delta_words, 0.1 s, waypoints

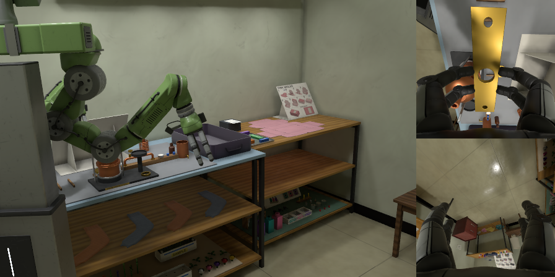R -29 386 1223, 34 94 3, -9 0 100, 126, tips 18 -74 147, 18 74 147, -18 74 147, -18 -74 147. L -632 420 1720, 0 100 0, -57 0 82, 35, tips 18 26 130, 18 -25 130, -18 -25 130, -18 26 129. Base. Camera 1454, -1 26 96, 100 4 0

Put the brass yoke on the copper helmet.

R right 1 near 1 ccw 1t500500500i500500500m500500500r500500500 L right 61 up 35 away 11 cw 1 close 15t500493496i500512495m500511495r500487495 B500499500
